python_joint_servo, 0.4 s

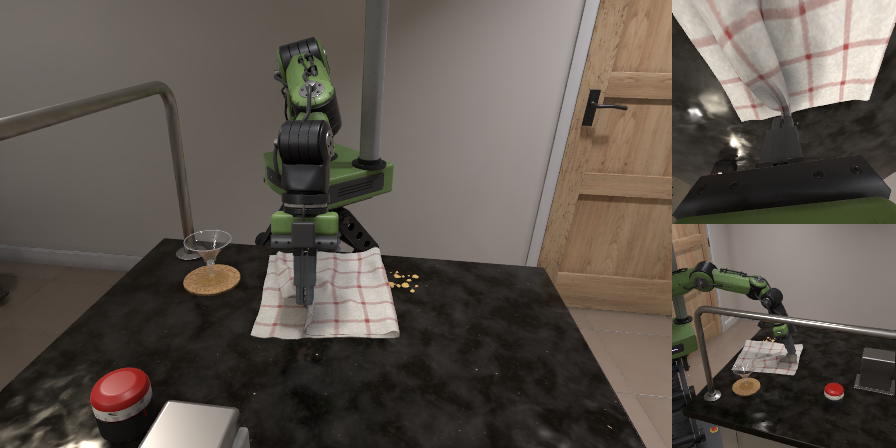R joints -52 66 17 50 23 44 -15, 377 508 962, 19 24 -95, -79 62 0, 2. Torso joints 278. Camera 683 976 1340, -55 -72 -42, -79 61 1
arm.servo_j([-0.906, 1.148, 0.291, 0.871, 0.406, 0.771, -0.255])
arm.gripper.move(0.002)
torso.move(0.278)

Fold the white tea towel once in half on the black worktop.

arm.servo_j([-0.896, 1.141, 0.296, 0.890, 0.403, 0.748, -0.257])
arm.gripper.move(0.004)
